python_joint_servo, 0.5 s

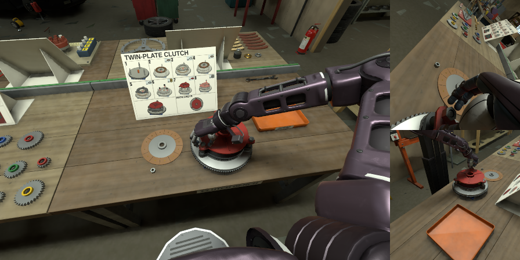R joints 109 53 -134 119 98 -23 -18, 416 -119 978, 0 -1 -100, 33 94 -1, 29, tips 12 18 105, 20 60 105, 5 60 105, -9 34 56, -18 33 50. Torso joints 735. Base. Head -13 52. Camera 124 -20 1449, 60 -14 -79, -23 -97 0
arm.servo_j([1.894, 0.926, -2.339, 2.074, 1.705, -0.410, -0.309])
arm.gripper.move(0.029)
arm.move_thumb(0.012, 0.018, 0.105)
arm.move_index(0.020, 0.060, 0.105)
arm.move_middle(0.005, 0.060, 0.105)
arm.move_ring(-0.009, 0.034, 0.056)
arm.move_little(-0.018, 0.033, 0.050)
torso.move(0.735)
base.move(0.000, 0.000, 0.000)
head.move(-0.231, 0.907)

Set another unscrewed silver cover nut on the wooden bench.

arm.servo_j([1.600, 1.002, -1.986, 2.330, 0.703, -0.930, 1.145])
arm.move_thumb(0.013, 0.018, 0.105)
arm.move_index(0.020, 0.061, 0.105)
arm.move_ring(-0.009, 0.034, 0.055)
torso.move(0.734)
